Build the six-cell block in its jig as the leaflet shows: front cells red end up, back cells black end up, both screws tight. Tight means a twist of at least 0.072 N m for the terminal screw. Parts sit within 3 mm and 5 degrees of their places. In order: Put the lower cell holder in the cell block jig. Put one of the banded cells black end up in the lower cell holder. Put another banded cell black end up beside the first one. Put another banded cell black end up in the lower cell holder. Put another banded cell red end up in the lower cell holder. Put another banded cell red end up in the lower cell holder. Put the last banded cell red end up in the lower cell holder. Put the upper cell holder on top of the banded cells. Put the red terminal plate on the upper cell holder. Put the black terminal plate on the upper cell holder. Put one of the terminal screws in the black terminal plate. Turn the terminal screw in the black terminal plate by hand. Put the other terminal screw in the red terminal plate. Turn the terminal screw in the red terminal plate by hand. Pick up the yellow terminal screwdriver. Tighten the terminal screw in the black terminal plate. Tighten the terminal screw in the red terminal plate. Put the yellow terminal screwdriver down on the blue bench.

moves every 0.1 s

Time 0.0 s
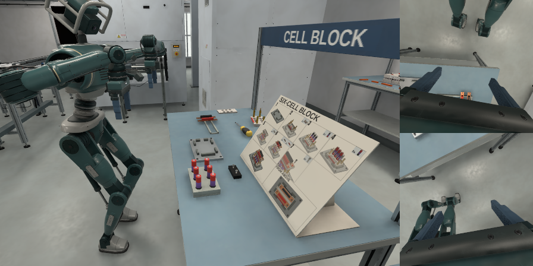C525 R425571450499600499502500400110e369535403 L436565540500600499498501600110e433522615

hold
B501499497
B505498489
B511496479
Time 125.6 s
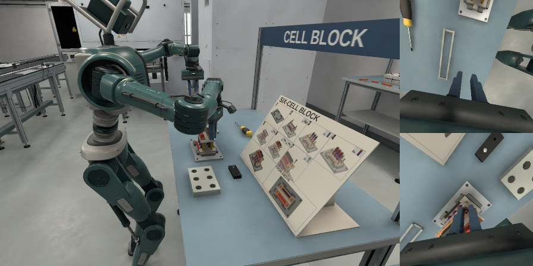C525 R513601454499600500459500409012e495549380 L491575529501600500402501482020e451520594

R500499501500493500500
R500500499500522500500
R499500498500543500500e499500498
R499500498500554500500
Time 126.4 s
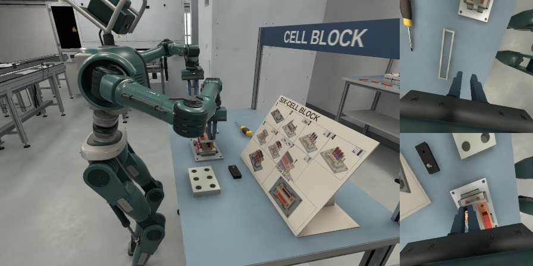C525 R512601453500600501400500506008e494551380 L491575529501600500402501482020e451521594

R498500500500559500500
R498500501500557500500e500502501
R499500501500549500500
R500500501500537500500
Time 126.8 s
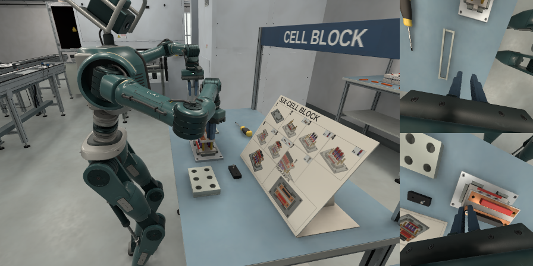C525 R512601453500600501429500570008e494552380 L491575529501600500402501482020e451520594

R500500500500521500500
hold
R501500499500501500500
hold
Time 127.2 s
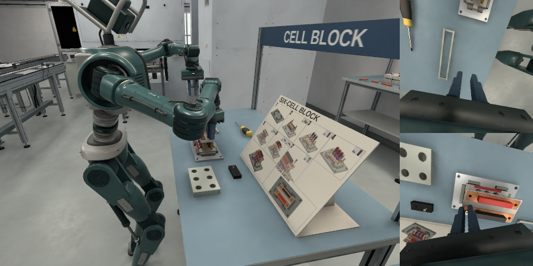C525 R511601453500600501443499582008e494553381 L491575529501600500402501482020e451520594

R501500499500497500514
R501500499500485500504
R501500499500470500500
R501500499500456500500
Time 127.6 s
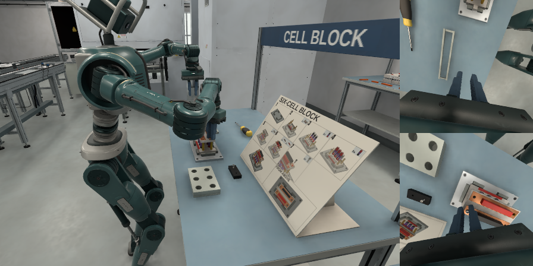C525 R512601453500600501420500561012e494552380 L491575529501600500402501482020e451520594

R502500499500446500500
R502500499500443500500
R502500499500442500500
R502500500500441500500
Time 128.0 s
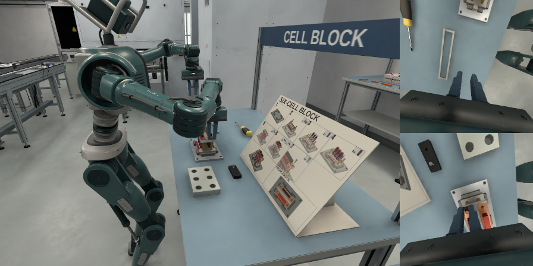C525 R513601453499600500402500479012e494551380 L491575529501600500402501482020e451520594

R502500501500442500500
R502500501500441500500
R502500502500443500500e502494501
R501500502500452500500
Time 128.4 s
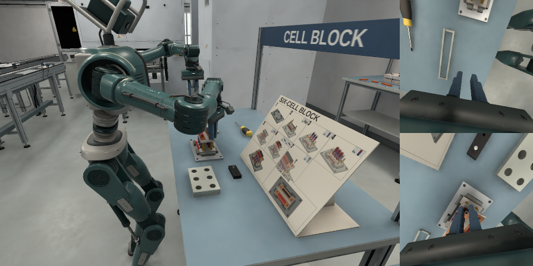C525 R513601454499600500452500412012e495549380 L491575529501600500402501482020e451520594

R500500502500465500488
R499500501500493500500
R499500499500522500500
R499500498500543500500
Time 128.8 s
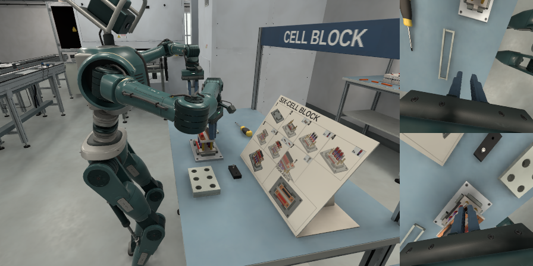C525 R513601454500600500449500414008e495548380 L491575529501600500402501482020e451520594

R498500498500554500500
R498500499500558500500
R498500500500559500500e499502498
R498500500500558500500
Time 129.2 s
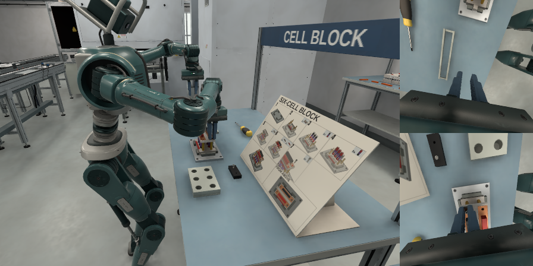C525 R513601453500600500401500484008e494550380 L491575529501600500402501482020e451520594

R498500500501558500500
R498500501501558500500
R498500501500557500500
R499500501500549500500
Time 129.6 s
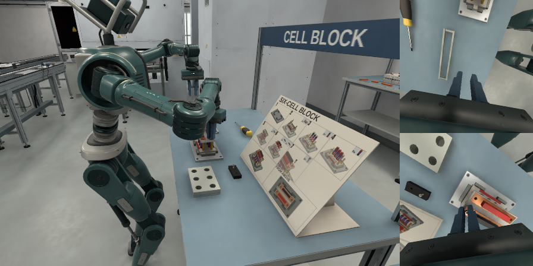C525 R512601453500600501423499564008e494552380 L491575529501600500402501482020e451520594

R500500501500535500515
R501500500500506500504
R501500499500478500500
R501500499500458500500
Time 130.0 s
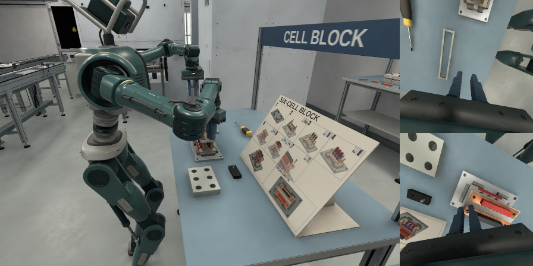C525 R512601453500600501421499561012e494553380 L491575529501600500402501482020e451520594

R502500499500446500500e501492498
R502500499500442500500
R502500499500441500500
R502500500500441500500
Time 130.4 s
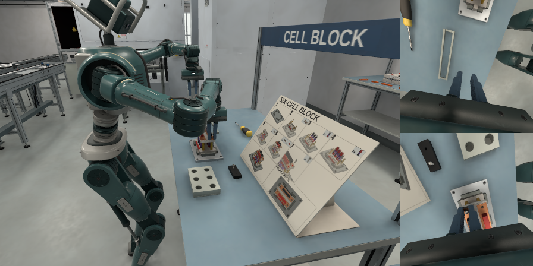C525 R513601453499600501402499478012e494550380 L491575529501600500402501482020e451521594

R502499500500442500500
R502500501500442500500
R502501502500443500500
R501500502500451500500
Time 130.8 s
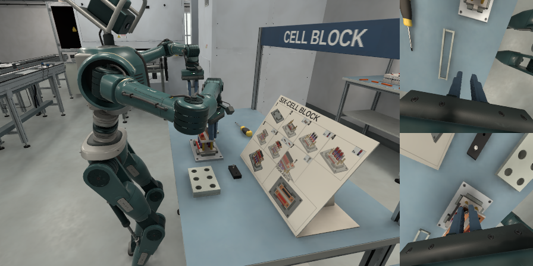C525 R513601454499600500452500412012e495549380 L491575529501600500402501482020e451521594

R500499501500465500488
R500500500500494500500
R499500499500523500500
R499500498500543500500
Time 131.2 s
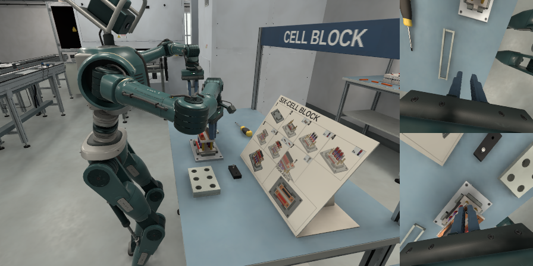C525 R513601454499600500448500414008e495549380 L491575529501600500402501482020e451521594

R498500498500554500500e499500499
R498500499500558500500
R498500499500558500500
R498500500500558500500
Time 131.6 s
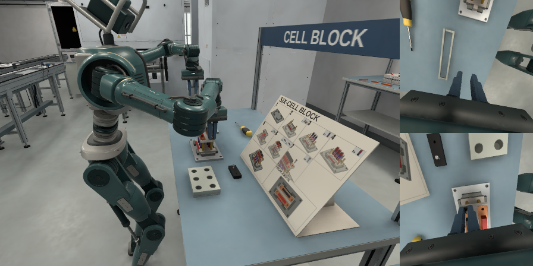C525 R513601453500600501401500484008e494550380 L491575529501600500402501482020e451520594

R498500500500558500500
R498500501500559500500
R498500501500557500500
R499500501500549500500
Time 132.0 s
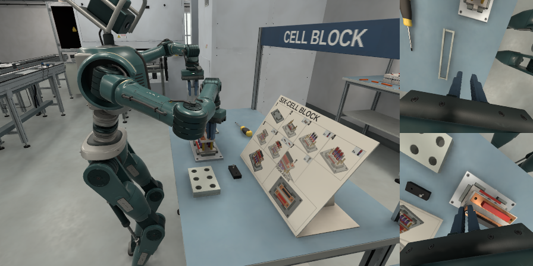C525 R512601453500600501418500557008e494552380 L491575529501600500402501482020e451520594

R500500501500537500500
R500500500500521500500
R501500500
R501500500500501500500
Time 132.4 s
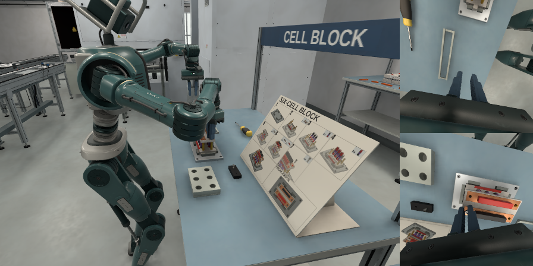C525 R511601453500600501443499582008e494553381 L491575529501600500402501482020e451520594

hold
R501500499500498500514
R501500499500485499504
R501500499500470500500e501493498
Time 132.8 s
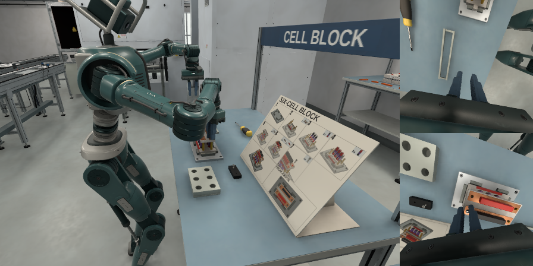C525 R512601453500600501431500572012e494553380 L491575529501600500402501482020e451520594

R501500499500456500500
R502500499500446500500
R502500499500442500500
R502500499500442500500
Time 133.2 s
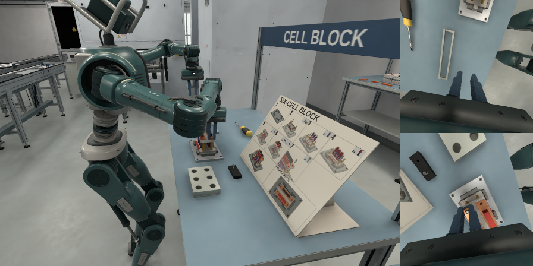C525 R512601453500600501401500511012e494551380 L491575529501600500402501482020e451521594

R502500500500442500500
R503500501500441500500
R502500501500441500500
R501500501500444500500
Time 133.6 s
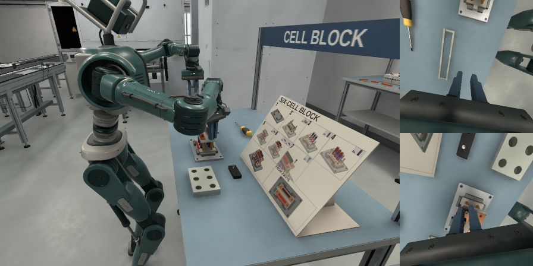C525 R513601454499600500436500423012e494549380 L491575529501600500402501482020e451521594

R501500502500452500500
R500500502500465500488
R500500501500493500500
R499500499500522500500
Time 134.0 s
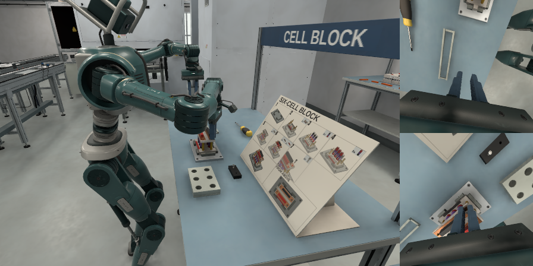C525 R513601454499600500463500407008e495548381 L491575529501600500402501482020e451521594

R499500498500543500500e499500498
R498500498500554500500
R498500499500558500500
R498500499500559501500
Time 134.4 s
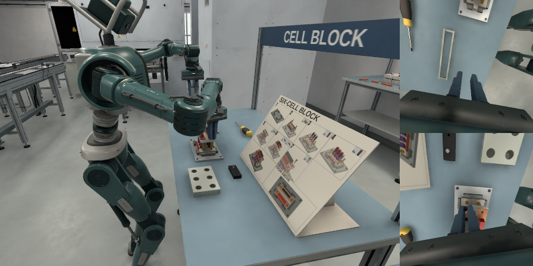C525 R513601453500600500407500463008e494549380 L491575529501600500402501482020e451521594

R498500500500559500500
R498500501500559500500
R498500501500558500500
R498500501500556500500e500501500
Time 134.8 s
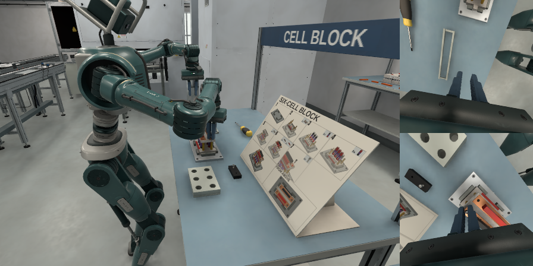C525 R512601453500600501412499548008e494552380 L491575529501600500402501482020e451521594

R499500501500548500500
R500500501500535500514
R501500500500507500504
R502500499500478500500
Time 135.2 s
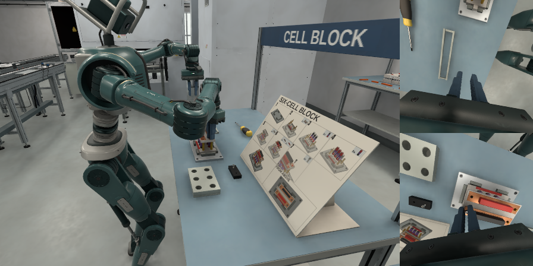C525 R511601453500600501431499573008e494552381 L491575529501600500402501482020e451521594

R502500498500457499500
R503500498500445499500
R503499499500441500500
R502500499500442501500
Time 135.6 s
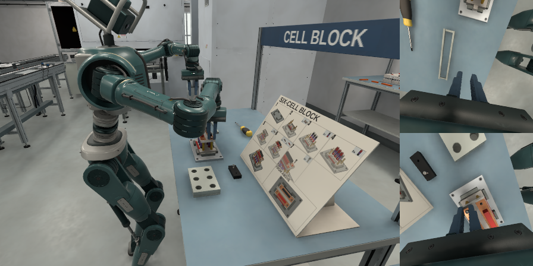C525 R513600453500600501401500511012e494551380 L491575529501600500402501482020e451521594

R502500500500442500500
R502500501500442500500
R502500501500441500500
R501500501500442500500
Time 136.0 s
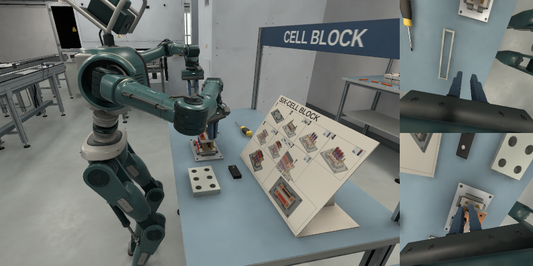C525 R513601454499600500436500423012e495549380 L491575529501600500402501482020e451521594

R501500501500451500500
R500500501500465500488e501494500
R499500501500494500500
R499500499500523500500
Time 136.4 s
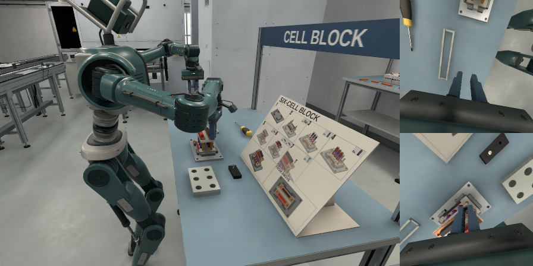C525 R513601454500600500462500408008e495548380 L491575529501600500402501482020e451520594

R498500498500543501500
R498500498500553501500
R498500499500558500500
R498500499500558500500
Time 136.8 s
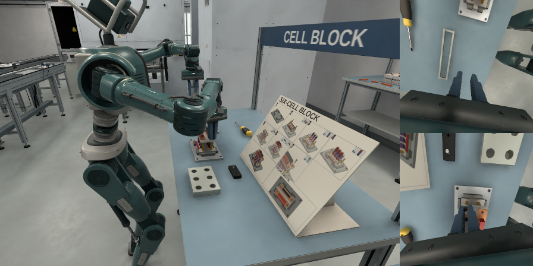C525 R513601453499600500407500463008e494549380 L491575529501600500402501482020e451520594

R498500500500558500500
R498500501500559500500
R498500501500559500500
R498500501500557500500e500501500
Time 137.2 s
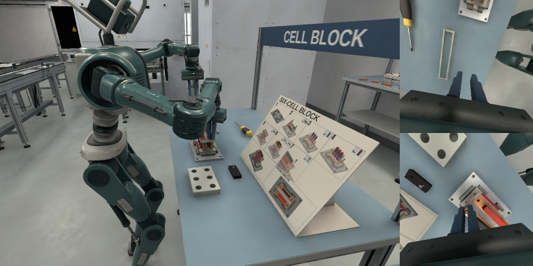C525 R512601452500600501413499548008e494552380 L491575529501600500402501482020e451520594

R499500501500548500500
R500500501500537500500
R501500501500521500500
R501500500
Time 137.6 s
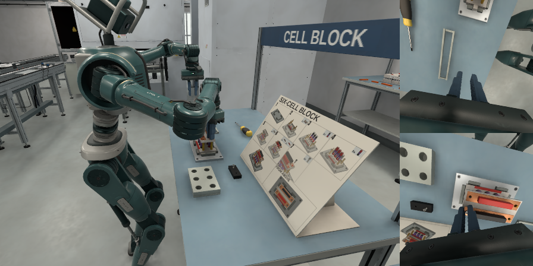C525 R511601453500600501442499581008e494552380 L491575529501600500402501482020e451521594

R501500500500501499500
hold
hold
R502500499500485500515
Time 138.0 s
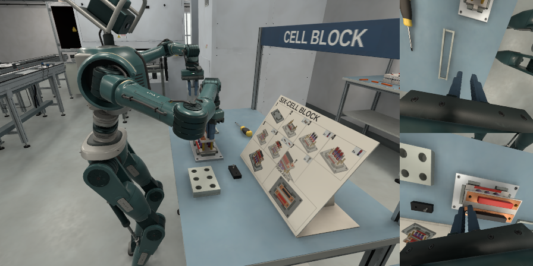C525 R511601453500600501441499581009e494552380 L491575529501600500402501482020e451521594

R502500498500469500504
R502500498500455500500
R502500499500446500500
R502500499500442500500
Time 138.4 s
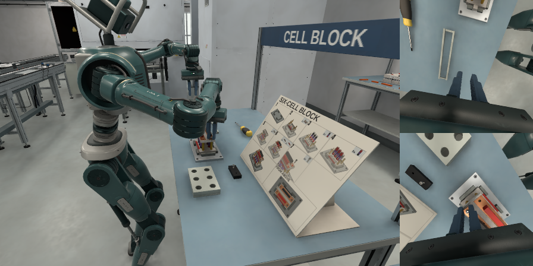C525 R512601453499600501406499533012e494551380 L491575529501600500402501482020e451521594

R502500499500442500500
R503500500500442500500
R503500501500441500500
R502500502500442500500
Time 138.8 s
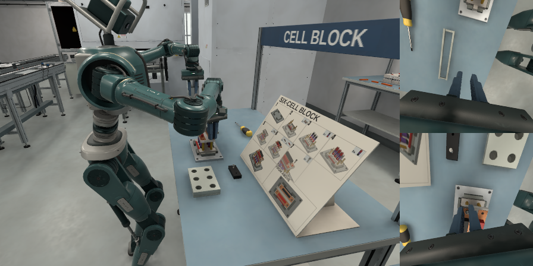C525 R513601453499600500421499439012e494550380 L491575529501600500402501482020e451521594

R501500502500443500500
R500500502500451500500
R500500501500465500488e501495500
R500500500500494500500
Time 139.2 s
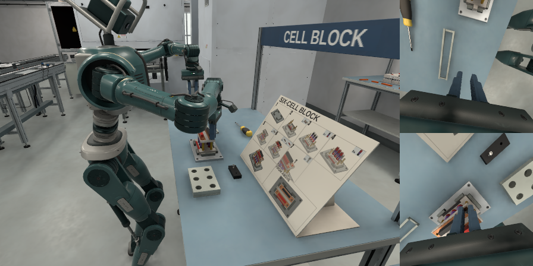C525 R513601454500600500471500404008e495548381 L491575529501600500402501482020e451521594

R500500499500522500500
R499500498500543500500
R498500498500554500500
R498500499500557500500
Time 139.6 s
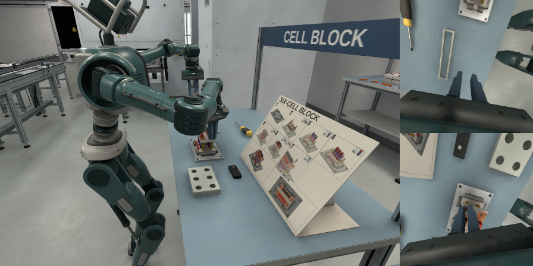C525 R513601453499600500424499435008e495549380 L491575529501600500402501482020e451521594

R498500499500558500500
R498500500500559500500
R498500500500559500500e499501498
R498500500500559500500
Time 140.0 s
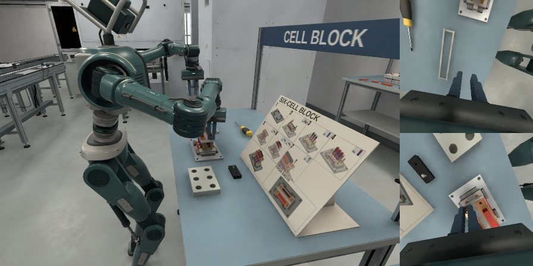C525 R512601453500600501404499528008e494551380 L491575529501600500402501482020e451521594

R499500501500557500500
R499500501500549500500
R500499501500535500514
R501499500500506499504
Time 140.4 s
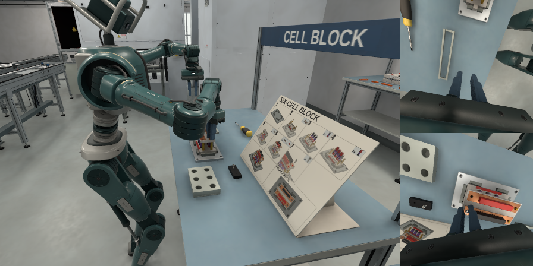C525 R512600453500600501438499578014e494552380 L491575529501600500402501482020e451521594

R501500499500477500500
R501501498500457500500
R502500498500447500500
R502500499500443500500
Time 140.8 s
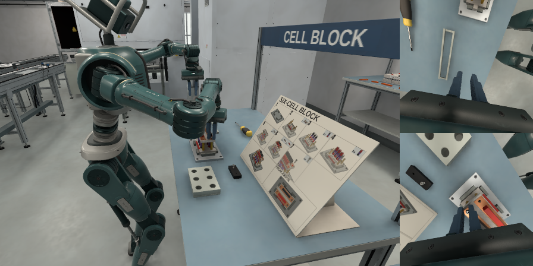C525 R513601452500600501403500523012e494551380 L491575529501600500402501482020e451520594

R502500500500441500500
R502500500500441500500
R502500501500442500500
R502500501500442500500
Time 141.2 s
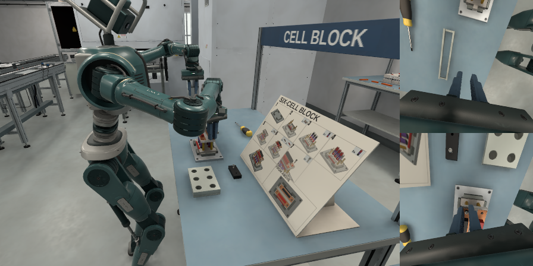C525 R513601453499600500421500439012e494550380 L491575529501600500402501482020e451520594

R501500502500443500500e502493501
R501500502500451500500
R500500502500465500488
R500500500500494500500
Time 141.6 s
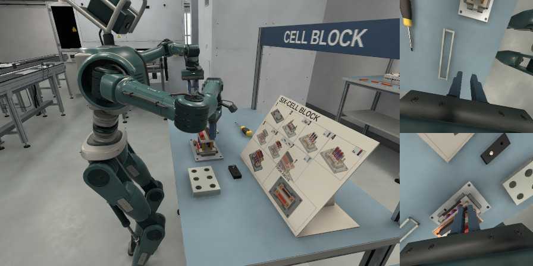C525 R513601454500600500470500405008e495548380 L491575529501600500402501482020e451520594

R499500498500522500500
R499500498500543500500
R498500498500554501500
R498500498500558500500
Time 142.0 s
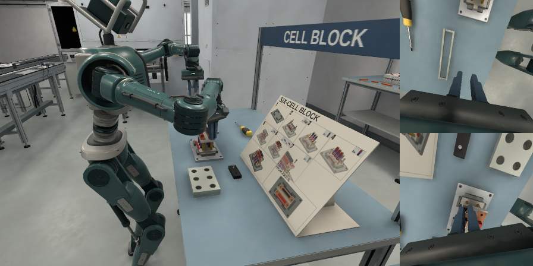C525 R513601453499600501418500443008e494549380 L491575529501600500402501482020e451520594

R498500499500558500500
R498500499500559500500
R498500500500559500500e500501500
R498500500500559500500
